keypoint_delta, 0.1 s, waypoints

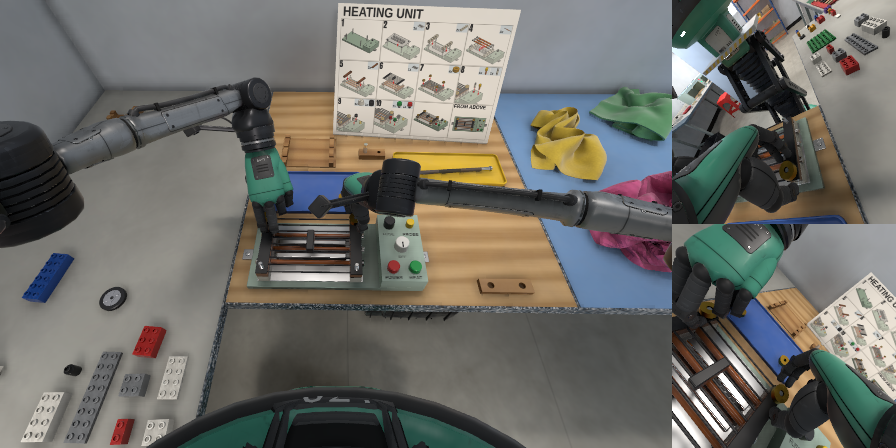R 40 496 360, 1 100 -1, -27 1 96, 36, tips 15 21 124, 23 72 125, 5 71 125, -10 41 59, -22 40 54. L -136 495 362, -1 100 0, -27 0 96, 36, tips 15 -21 124, 24 -72 125, 6 -72 125, -10 -41 60, -21 -40 54. Base. Head 0 52. Camera 1362, 0 82 57, 100 0 0

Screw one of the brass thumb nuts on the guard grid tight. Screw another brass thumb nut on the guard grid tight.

R501500499514499502481500497t500499500i500501500m501502500r500499504l501499503 L498500500487499499519499503t500500500i500499500m500499500r500501503l501501502 B500500500 E500498
